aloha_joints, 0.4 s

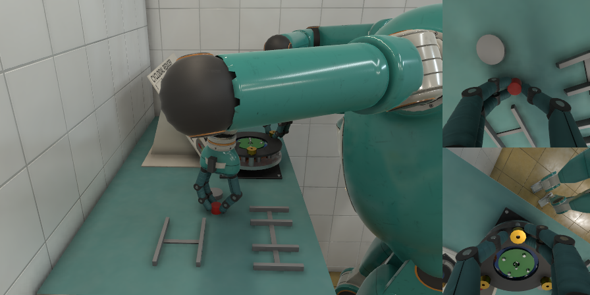R joints 85 51 -67 125 85 -92 -59, 352 -93 92, 0 0 -100, -87 49 0, 27, tips 0 -22 145, 12 21 147, -12 22 147. L joints 79 76 -81 130 -107 71 -106, 364 232 22, 7 0 -100, -100 3 -7, 14, tips 0 16 146, 12 -16 146, -12 -15 147. Torso joints 462. Base. Camera 41 829 452, 43 -81 -39, -89 -46 0
[1.380, 1.328, -1.417, 2.276, -1.860, 1.247, -1.859, 0.11, 0.000, 0.016, 0.146, 0.012, -0.016, 0.146, -0.012, -0.015, 0.147, 1.488, 0.894, -1.169, 2.187, 1.479, -1.605, -1.032, 0.21, 0.000, -0.022, 0.145, 0.012, 0.021, 0.147, -0.012, 0.022, 0.147, 0.462, 0.000, 0.000, 0.000]

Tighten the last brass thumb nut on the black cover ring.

[1.383, 1.331, -1.414, 2.280, -1.859, 1.249, -1.857, 0.00, 0.000, 0.004, 0.141, 0.012, -0.007, 0.143, -0.012, -0.006, 0.144, 1.526, 0.900, -1.206, 2.186, 1.494, -1.577, -1.987, 0.21, 0.000, -0.022, 0.145, 0.012, 0.022, 0.147, -0.012, 0.021, 0.147, 0.461, 0.000, 0.000, 0.000]
